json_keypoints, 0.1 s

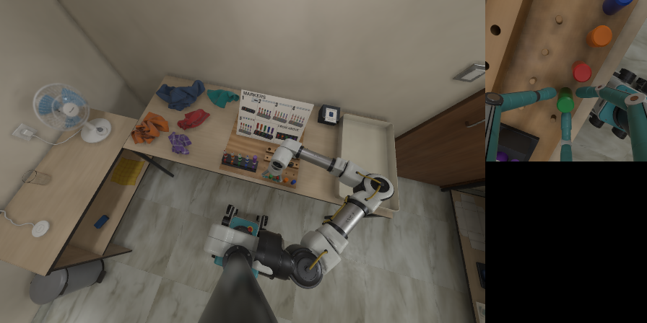R 427 -72 37, 0 0 -100, -100 4 0, 32, tips 0 -23 199, 20 11 199, -19 11 199. Base. Camera 115 10 999, 34 11 -93, 29 -96 0
{"arm": {"points": [426.5, -72.0, 156.8, 452.7, -72.8, 36.8, 400.3, -70.8, 36.8], "thumb": [0.0, -22.7, 199.5], "index": [19.8, 11.2, 199.3], "middle": [-19.3, 11.4, 199.1]}, "base": [0.0, 0.0, 0.000]}

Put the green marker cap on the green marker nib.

{"arm": {"points": [426.5, -72.0, 156.8, 449.9, -72.8, 36.8, 403.1, -71.0, 36.8], "thumb": [0.0, -18.7, 199.5], "index": [16.8, 9.7, 199.3], "middle": [-16.8, 9.9, 199.1]}, "base": [0.0, 0.1, 0.000]}
